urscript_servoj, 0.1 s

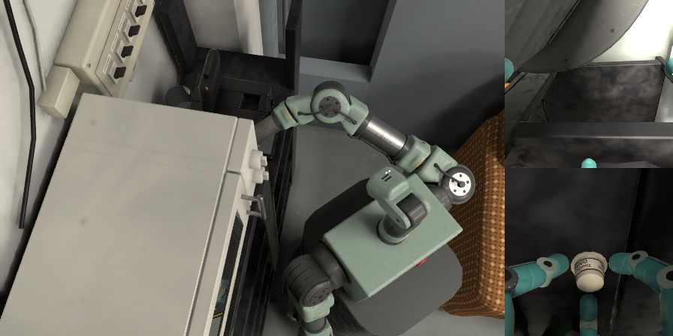R joints 113 -20 -118 73 -77 64 139, 453 223 1099, 10 16 -98, -27 95 13, 44, tips 0 -30 146, 26 15 146, -26 15 146. L joints -22 6 -11 48 3 -22 2, 49 243 468, 12 1 -99, -94 32 -11, 142, tips 0 82 147, 71 -41 147, -71 -41 147. Torso joints 490. Camera -36 332 2484, 32 -13 -94, -55 -83 -7
servoj([1.9768, -0.3488, -2.0680, 1.2696, -1.3521, 1.1179, 2.4287]) # right
rq_move(176) # right
set_thumb([0.000, -0.030, 0.146]) # right
set_index([0.026, 0.015, 0.146]) # right
set_middle([-0.026, 0.015, 0.146]) # right
servoj([-0.3887, 0.1130, -0.1960, 0.8429, 0.0604, -0.3766, 0.0272]) # left
rq_move(0) # left
set_thumb([0.000, 0.082, 0.147]) # left
set_index([0.071, -0.041, 0.147]) # left
set_middle([-0.071, -0.041, 0.147]) # left
set_torso([0.490])

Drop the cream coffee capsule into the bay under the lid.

servoj([1.9798, -0.3470, -2.0633, 1.2747, -1.3494, 1.1164, 2.4310]) # right
rq_move(188) # right
set_thumb([0.000, -0.026, 0.146]) # right
set_index([0.023, 0.013, 0.146]) # right
set_middle([-0.023, 0.013, 0.146]) # right
servoj([-0.3893, 0.1132, -0.1956, 0.8443, 0.0604, -0.3774, 0.0275]) # left
